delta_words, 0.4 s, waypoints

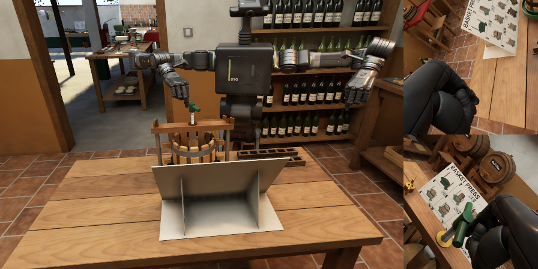R -73 325 915, 18 95 -26, 54 -31 -78, 0, tips 21 44 80, 16 53 126, 6 44 74, -10 40 66, -22 39 59. L 533 319 832, 0 100 0, 76 0 65, 0, tips 21 -44 80, 18 -48 125, 6 -43 74, -10 -40 67, -22 -39 59. Base. Camera 664, -1 45 89, 100 2 0

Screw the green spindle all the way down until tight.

R right 49 down 3 near 1 tipleft 1t500500500i501494499m500500500r500500500l499500502 L right 1 away 1 tipaway 0t500500501i499500500m500500500r500500500l500500500 B500500500
